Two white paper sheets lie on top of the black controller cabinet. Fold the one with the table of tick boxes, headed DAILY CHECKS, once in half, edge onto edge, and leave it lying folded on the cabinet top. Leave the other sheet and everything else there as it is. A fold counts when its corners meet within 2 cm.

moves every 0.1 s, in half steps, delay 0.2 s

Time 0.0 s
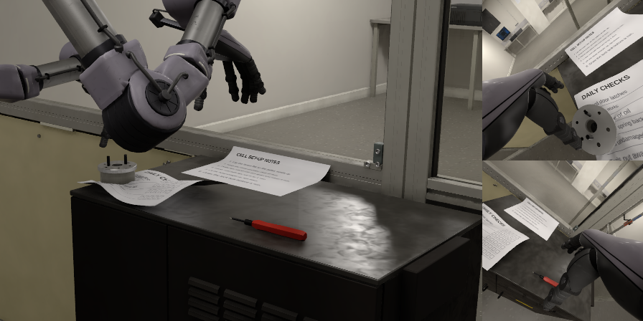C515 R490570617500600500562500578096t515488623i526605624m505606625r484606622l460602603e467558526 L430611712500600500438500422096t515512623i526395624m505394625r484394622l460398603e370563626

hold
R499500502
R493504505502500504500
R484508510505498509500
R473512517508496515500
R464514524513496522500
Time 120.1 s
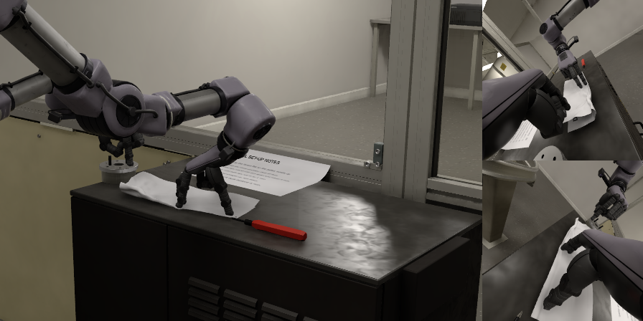C515 R481630647502600509413498549096t515489623i526602626m505606625r489540566l473538560e446567581 L443616680538591486414541530000t521456580i520453624m505457574r489460566l473462560e357578633

L537538500501498498500
L518540497
L505540494
L501536496
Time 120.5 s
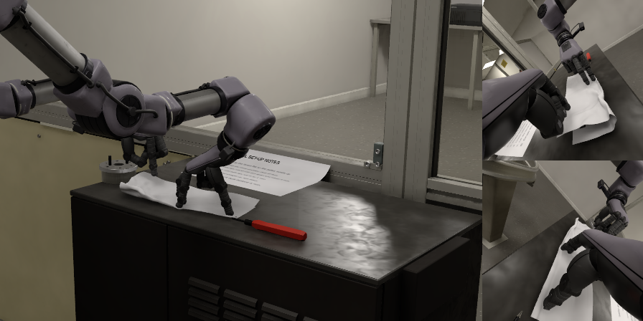C515 R481630647502600509413498549096t515489623i526602626m505606625r489540566l473538560e446567581 L452624681539591487414541529000t521456580i520453624m505457574r489460566l473462560e363572637

L498528499
L497522500
hold
L497504497
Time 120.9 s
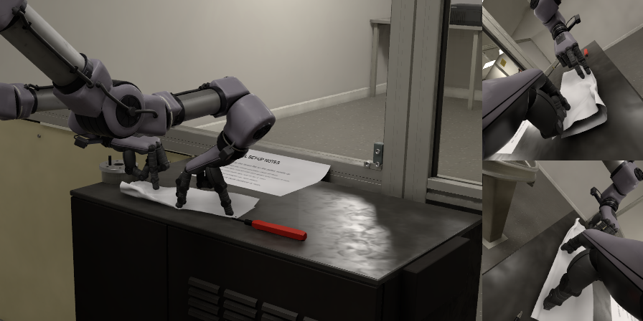C515 R481630647502600509413498549096t515489623i526602626m505606625r489540566l473538560e446567581 L453630680539591487414541529000t521456580i520453624m505457574r489460566l473462560e364571639

hold
hold
hold
hold
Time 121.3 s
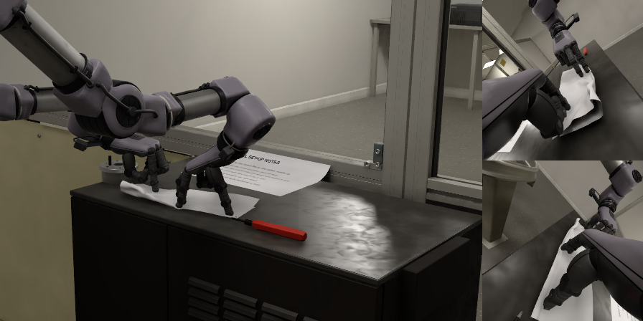C515 R481630647502600509413498549096t515489623i526602626m505606625r489540566l473538560e446567581 L452630680539591487414541529000t521456580i520453624m505457574r489460566l473462560e364571639

hold
L500502497
Li500499500
L498502499
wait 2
Li500498501
R498502499
R497486500500504500500 Li500497501
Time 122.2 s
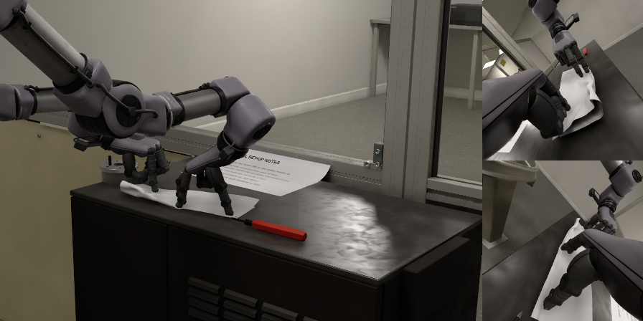C515 R481630647502600509413498549096t515489623i526602626m505606625r489540566l473538560e446567581 L452630680539591487414541529000t521456580i520454624m505457574r489460566l473462560e364571639

R493468505502510501500
R476464516502520501500
R461472525499526502500
R469486518499518502500
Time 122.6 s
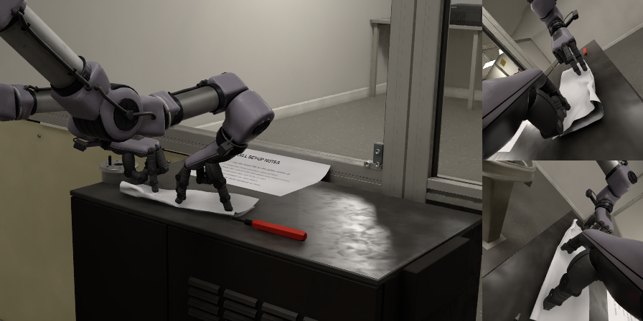C515 R480626648502600509415497553096t515488623i526602626m505606626r489540566l473538560e442571579 L452630680539591487414541529000t521456580i520453624m505457574r489460566l473462560e364571639

hold
hold
hold
R494514500506504500500 Li500497501
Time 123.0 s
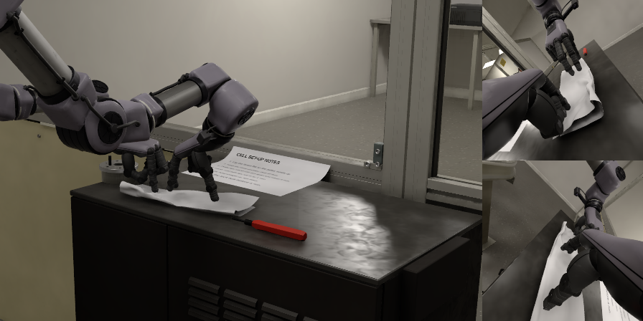C515 R475623651503600508422497562096t515488623i526602626m505606626r489540566l473538560e439573578 L452630680539591487414541529000t521456580i520453624m505457574r489460566l473462560e364571639

R492528501512508502500
R493532496512504507500
R498524496511496509500
R500514494505488504500
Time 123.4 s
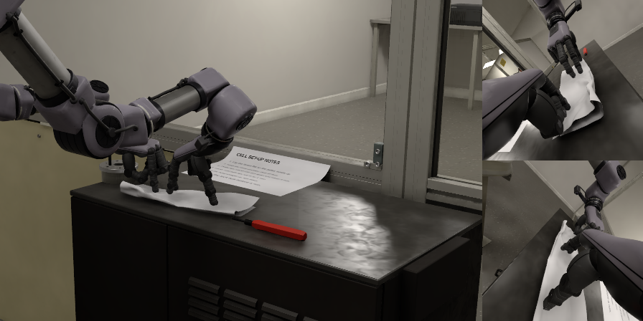C515 R474627651502599514424493564096t515488623i526602626m505606626r489540566l473538560e438576575 L452630680539591487414541529000t521456580i520452625m505457574r489460566l473462560e364571639

R495510493500484497500 Li500499500
R492510494495484493500
R492510494492486491500
R494510498494492492500 Li500497501
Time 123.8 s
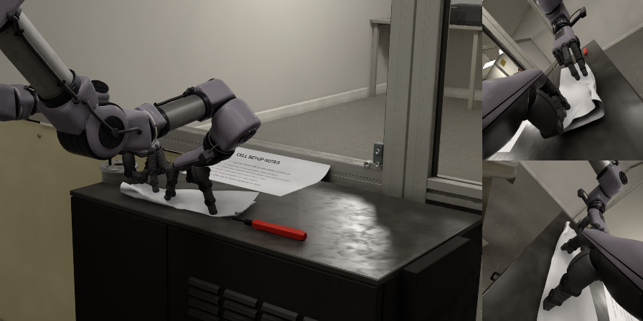C515 R474629650500599516419491557096t515488623i526602626m505606626r489540566l473538560e439575576 L452630680539591487414541529000t521456580i520453624m505457574r489460566l473462560e364571638

R496506499495498493500 Li500497501
R496490502498506499500 Li500496501
R494474508502514504500 Li500497501
R485470518505518507500
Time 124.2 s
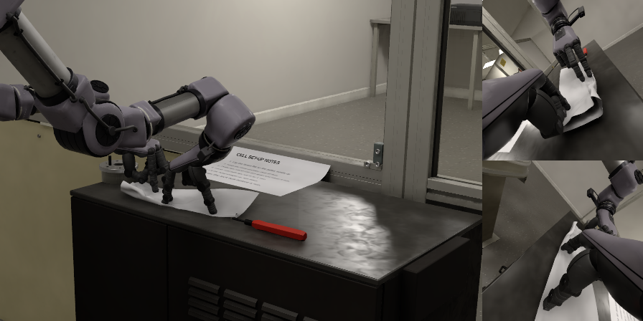C515 R473630650505599512416498554096t515488623i526602626m505606626r489540566l473538560e437575577 L452630680539591487414541529000t521456580i520453624m505457574r489460566l473462560e364571639

R475480523506518508500 Li500497500
R477498518503514505500
R489510509502508504500 Li500498500
R499518502506500508500 Li500497501
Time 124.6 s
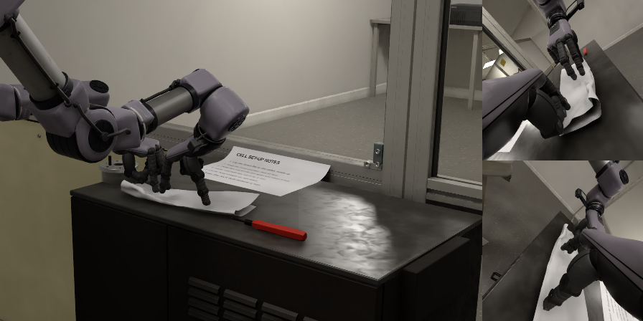C515 R469625654502599515424492564096t515488623i526602626m505606626r489540566l473538560e433577576 L452630680539591487414541529000t521456580i520453625m505457574r489460566l473462560e364571639

R501522496509494511500 Li500497500
R498518493503488503500 Li500495501
R492510494497482495500
R490512494492482491500 Li500494501
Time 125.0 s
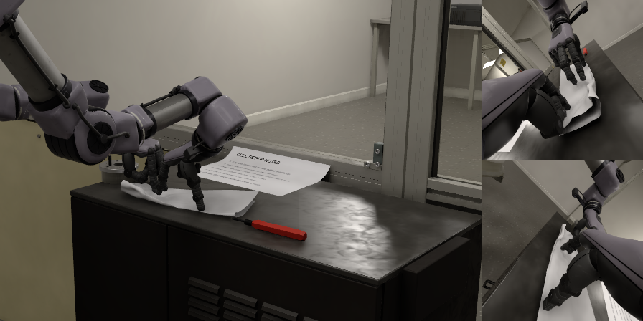C515 R468628654497598518424486563096t515488623i526602626m505606626r489540566l473538560e435576576 L452630680539591487414541529000t521456580i520453624m505457574r489460566l473462560e364571638

R491512495492484488500
R493512496493490489500
R497510497495496493500
R497508497495498496500
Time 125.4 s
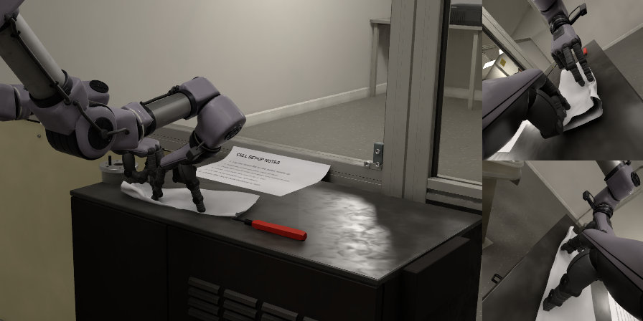C515 R467630653503599513416495554096t515487623i526602626m505606626r489540566l473538560e433575579 L452630680539591487414541529000t521456580i520452625m505457574r489460566l473462560e364571638

Li500495501
Li500494501
R498506496
hold
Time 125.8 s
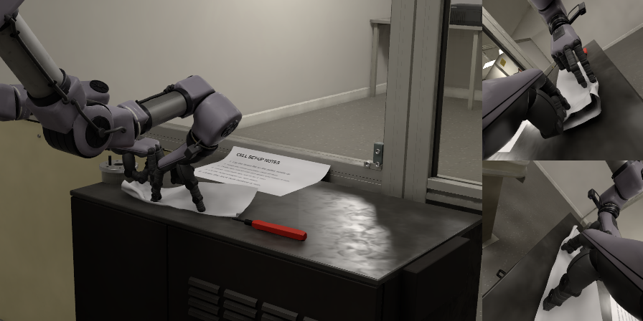C515 R467630653505599512416498554096t515488623i526602626m505606625r489540566l473538560e432575580 L452630680539591487414541529000t521456580i520452625m505457574r489460566l473462560e364571638

hold
Li501494501
R498496499502504501500
R497478503503510505500
R491468511506516508500
R482470521508522509500
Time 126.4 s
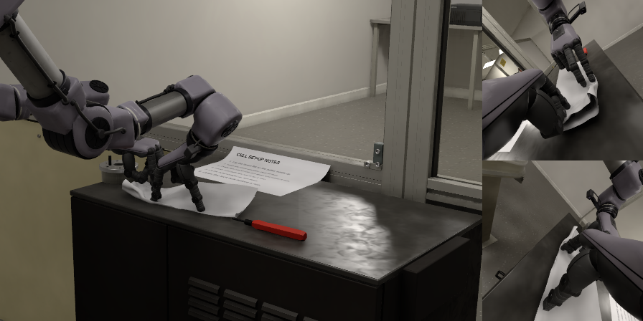C515 R467628653503599513418495556096t515488623i526602626m505606625r489540566l473538560e432576579 L452630680539591487414541529000t521456580i521451625m505457574r489460566l473462560e364571639

R478486523506520508500
R483506514
R492518504503500503500
R498522499506496508500
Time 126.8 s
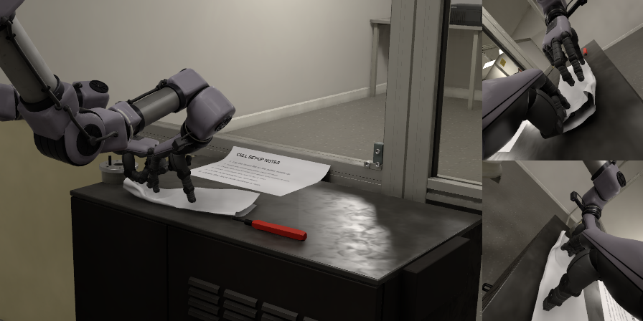C515 R463625657500599517426489566096t515488623i526602626m505606625r489540566l473538560e429578578 L452630680539591487414541529000t521456580i521450625m505457574r489460566l473462560e364571639

R500520494506490508500
R496512492498484499500
R492510494492480491500
R488514495490482487500
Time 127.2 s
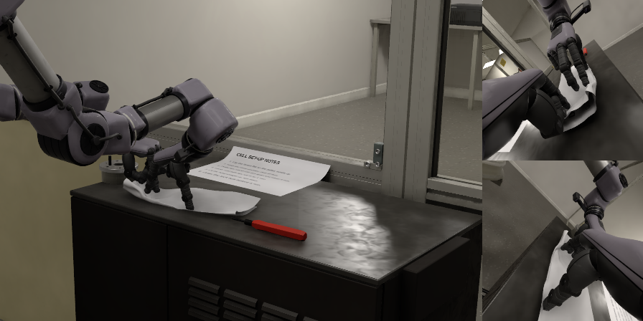C515 R462628656496598518421486560096t515488623i526602626m505606625r489540566l473538560e431577578 L452630680539591487414541529000t521456580i521450625m505457574r489460566l473462560e364571638

R491512495490486487500
R495512496493492489500
R498498499497502497500
R497476503502510507500 Li500497500
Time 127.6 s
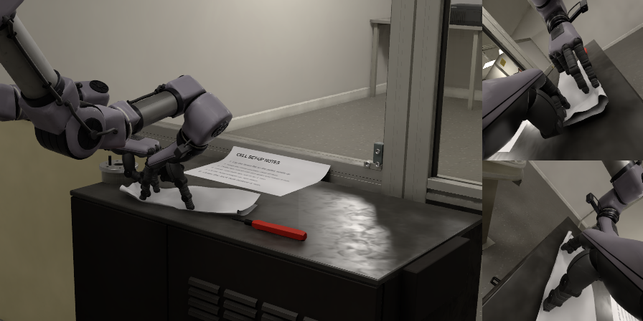C515 R461630656504599512415497552096t515487623i526602625m505606625r489540566l473538560e428576581 L452630680539591487414541529000t521456580i521450626m505457574r489460566l473462560e364571638

R494466510508516512500
R487470518511520515500
R483486517509518511500
R488504511
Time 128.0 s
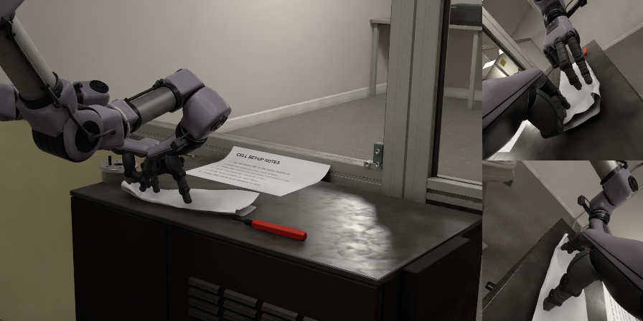C515 R459624658498599517422488561096t515488623i526602626m505606626r489540566l473538560e427577579 L452630680539591487414541529000t521456580i521451625m505457574r489460566l473462560e364571639

R492516504505500504500
R498522499508496509500
R500522494505490507500
R496516492497484497500
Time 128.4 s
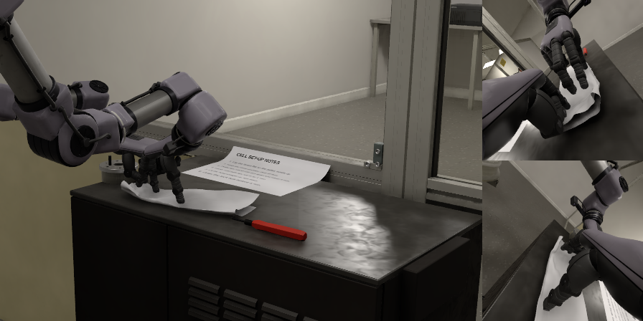C515 R457627660494598521424482563096t515488623i526602626m505606625r489540566l473538560e427578578 L452630680539591487414541529000t521456580i521451625m505457574r489460566l473462560e364571639

R491512495490482487500 Li500495501
R488516495487482481500
R491514495489486485500
R495512496492494488500
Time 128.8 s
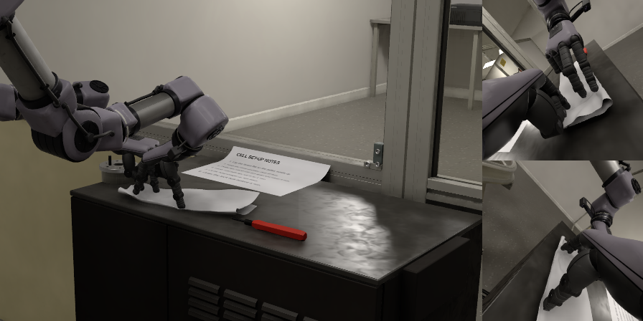C515 R456629658500599515416491554096t515487623i526602626m505606626r489540566l473538560e426576581 L452630680539591487414541529000t521456580i521451625m505457574r489460566l473462560e364571639

R497508497495498493500
hold
R500506497
hold
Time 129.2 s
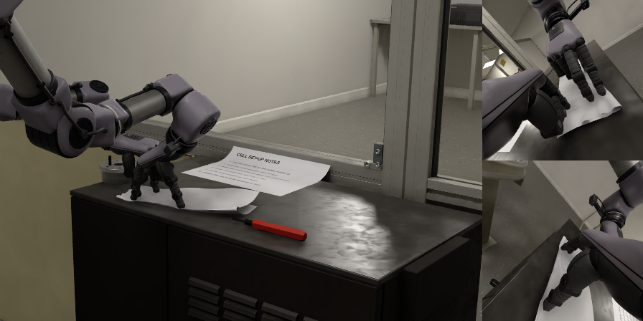C515 R456630658504599512414497551096t515487623i526602626m505606625r489540566l473538560e425576583 L452630680539591487414541529000t521456580i521451625m505457574r489460566l473462560e364571638

hold
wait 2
R496492499500500500500 Li500495501
R490478502500502503500
R476478506502504501500
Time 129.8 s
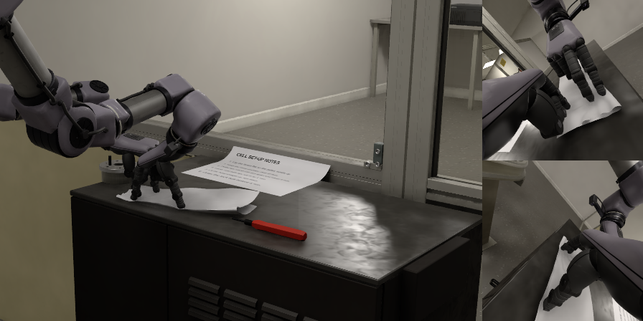C515 R456629658504599512414497551096t515487623i526602626m505606625r489540566l473538560e424576583 L452630680539591487414541529000t521456580i521451625m505457574r489460566l473462560e364571639

R464490509500504500500
R468510504501500498500 L498502499
R483522501503498497500
R496522499500498497500
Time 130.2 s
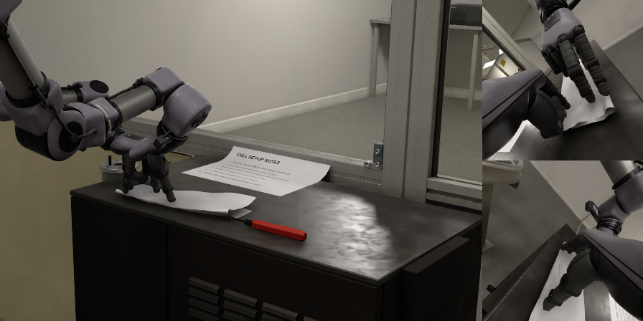C515 R450627660504599513415496553096t515488623i526602626m505606625r489540566l473538560e419577583 L452630680539591487414541529000t521456580i521450625m505457574r489460566l473462560e364571639

R498512499498498496500
R506490500500496497500
R515478494498492499500
R539476488498488496500
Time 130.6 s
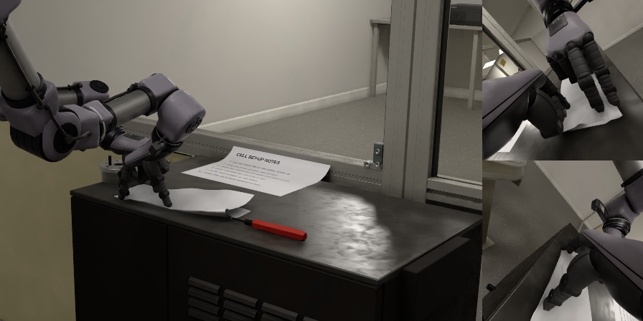C515 R449629659506599513414498551096t515488623i526602626m505606625r489540566l473538560e418577583 L452631680539591487414541529000t521456580i521450625m505457574r489460566l473462560e364571638

R555486484498484496500
R544502485497488495500
R523514491495496493500
R504518495496500492500
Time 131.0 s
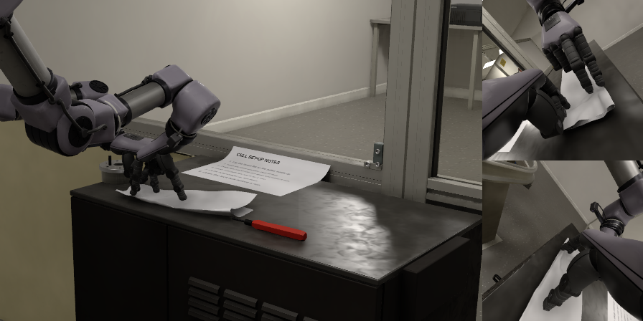C515 R459626657508599512410502543096t515488623i526602626m505606625r489540566l473538560e426574584 L452630680539591487414541529000t521456580i521450625m505457574r489460566l473462560e364571638

R500514497496504492500
R498510496498508499500
R498508493502512504500
R499508492505514507500i501506498
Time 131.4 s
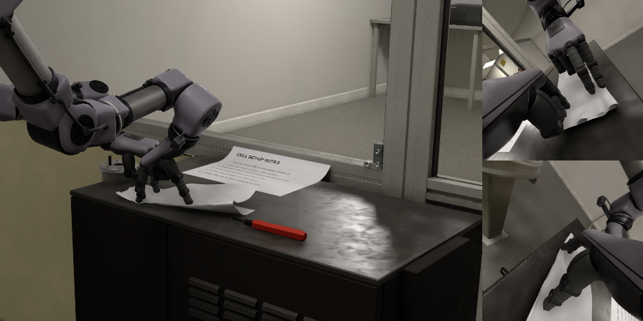C515 R459629656511599510411506545096t515488623i526602625m505606625r489540566l473538560e425575584 L452630680539591487414541529000t521456580i521450625m505457574r489460566l473462560e364571638

R499508492505512507500
R500508494504508508500i501506498
R500506497504502508500i500502499
R503490500503496503500i500499500 Li500497500
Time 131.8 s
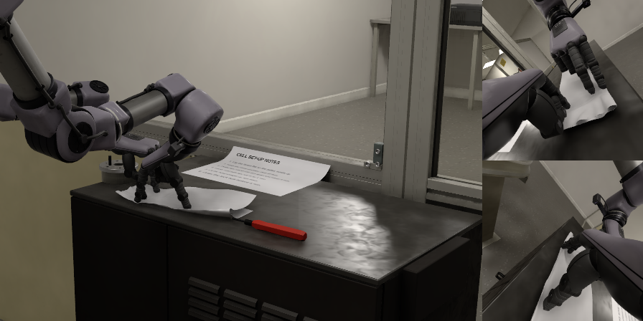C515 R459630654507599512415499552096t515488623i526607624m505606625r489540566l473538560e425577580 L452631680539591487414541529000t521456580i521450625m505457574r489460566l473462560e364571638

R508476499500492497500 Li500497500
R520476498498488496500i500498501
R531484494497484495500i500497501
R526502493495488493500i500498501
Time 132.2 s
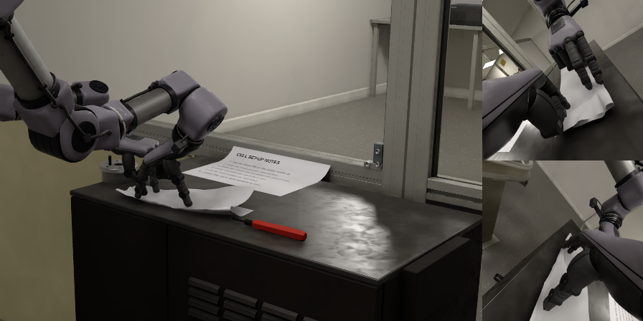C515 R461627654506599513412499548096t515488623i526606624m505606625r489540566l473538560e428576581 L452630680539591487414541529000t521456580i521451625m505457574r489460566l473462560e364571638

R511514496495496493500i500501500 Li500496501
R501518498496500492500i500501500
R498514499498504493500 Li500495501
R498510496500508500500
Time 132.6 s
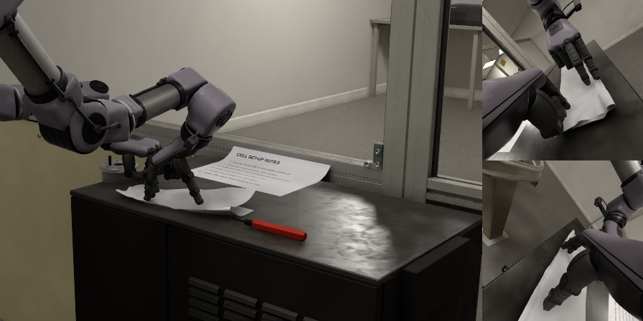C515 R465628653511599510410506543096t515488623i526606624m505606626r489540566l473538560e430574583 L452630680539591487414541529000t521456580i521451625m505457574r489460566l473462560e364571638

R498508493502512504500
R499508492503514505500
R498508493504512508500
R500508494504508508500
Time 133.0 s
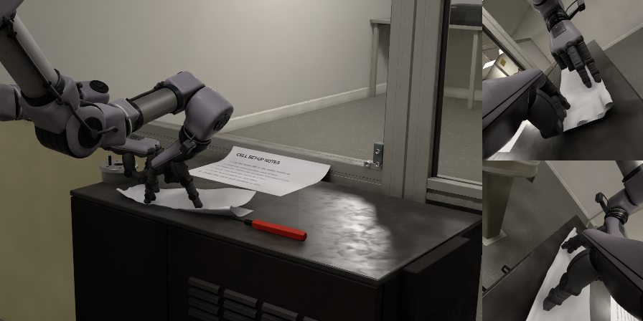C515 R465629652510599511413503550096t515488623i526606624m505607625r489540566l473538560e429576580 L452630680539591487414541529000t521456580i521451625m505457574r489460566l473462560e364571638

R501508496505502507500
hold
hold
R498506499
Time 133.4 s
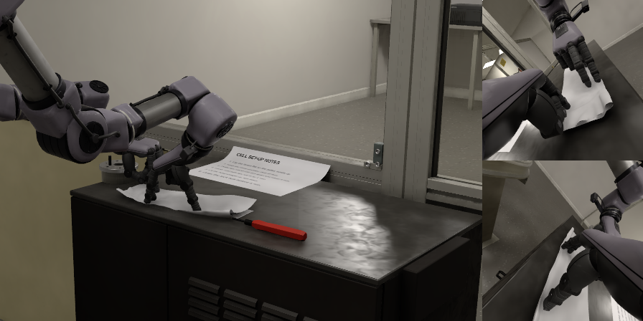C515 R465630652505599513415498552096t515488623i526606624m505606625r489540566l473538560e430577578 L452630680539591487414541529000t521456580i521451625m505457574r489460566l473462560e364571639

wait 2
R501506498502498501500
R504506501502494501500
R509506502499492502500
R509506502499492502500
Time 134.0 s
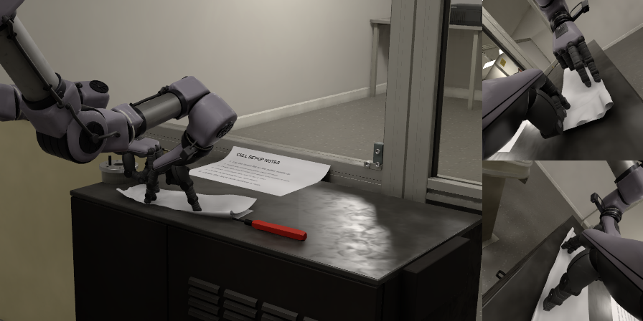C515 R465630652505599514414498551096t515488623i526605624m505606625r489540566l473538560e431576579 L452630680539591487414541529000t521456580i521451625m505457574r489460566l473462560e364571638

R509506502502492501500
R507506501502492501500 Li500495501
R506496500
R507482495
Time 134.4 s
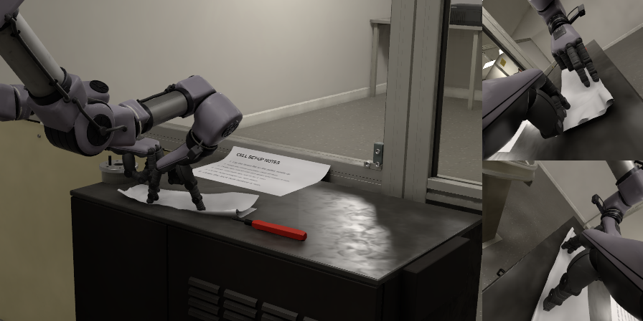C515 R467630653505599514411498546096t515488623i526605624m505606626r489540566l473538560e434573581 L452631680539591487414541529000t521456580i521451625m505457574r489460566l473462560e364571638

R513474487498504499500
R521472478495512493500
R518480479495514493500
hold
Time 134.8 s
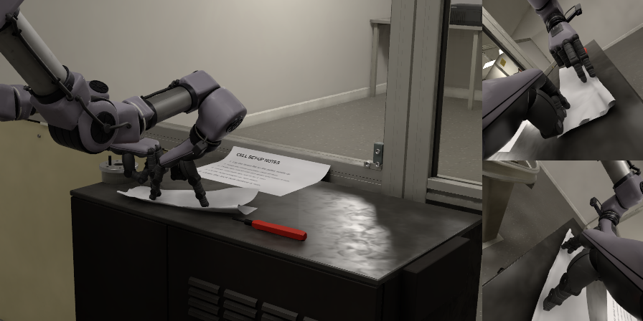C515 R469626651506599513411499546096t515488623i526605624m505606626r489540566l473538560e434575579 L452630680539591487414541529000t521456580i521450625m505457574r489460566l473462560e364571638

hold
hold
R500502500498500499500
R502512504495504493500 Li500496500
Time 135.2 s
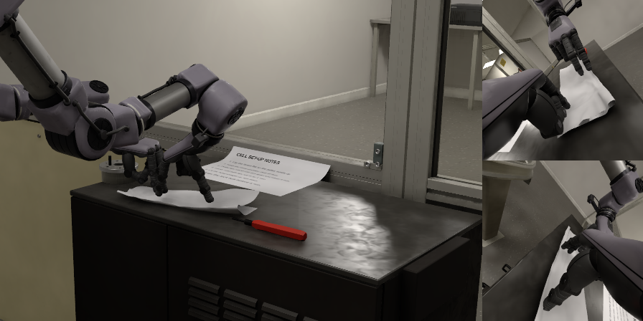C515 R471624649509599511414502551096t515488623i526605624m505606626r489540566l473538560e434576578 L452630680539591487414541529000t521456580i521450625m505457574r489460566l473462560e364571638

R504522508491506489500
R502522507492504491500
R502516501497504497500
R501512496502506504500
